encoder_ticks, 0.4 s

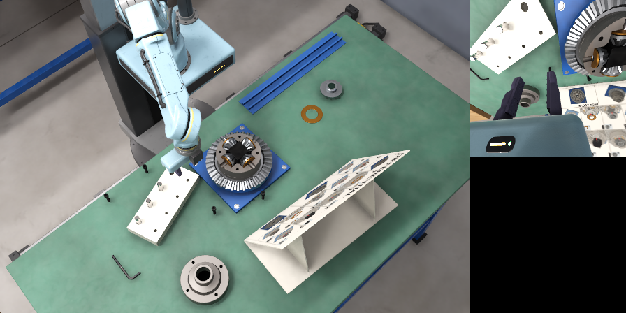R joints 41 30 19 91 -31 72 -38, 531 -245 168, 0 0 -100, 1 100 0, 40. Torso joints 487. Base. Camera 1176 -590 1453, -39 30 -87, 66 75 -4
2509,2387,2268,3079,1697,2870,1615,40,487,0,0,2048

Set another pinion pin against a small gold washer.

2509,2387,2268,3079,1697,2870,1615,40,487,0,-12,2048
